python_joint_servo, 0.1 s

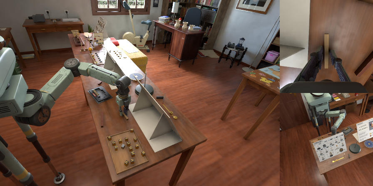R joints -55 104 89 108 -104 -87 27, 700 2 24, 0 0 -100, -98 -17 0, 23. Torso joints 553. Base. Camera 457 -680 746, 37 71 -60, 90 -42 6
arm.servo_j([-0.961, 1.816, 1.545, 1.881, -1.813, -1.525, 0.479])
arm.gripper.move(0.023)
torso.move(0.553)
base.move(0.000, 0.000, 0.000)

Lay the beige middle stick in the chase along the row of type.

arm.gripper.move(0.009)
